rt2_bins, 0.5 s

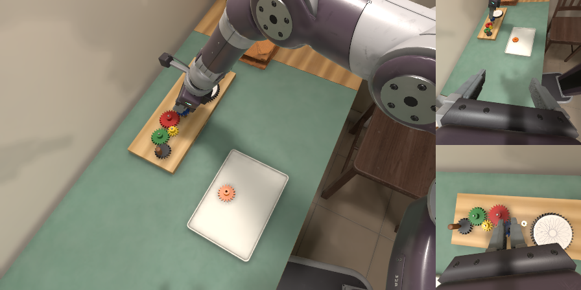R 571 -446 894, 48 -2 -87, -3 -100 0, 14. L 430 122 1087, 7 -73 -68, -95 16 -27, 94. Base. Camera 349 -54 1542, 13 -41 -90, -98 -22 -5

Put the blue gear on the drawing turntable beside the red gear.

0 128 128 120 128 128 128 255 128 128 128 128 128 128 0 128 128 128
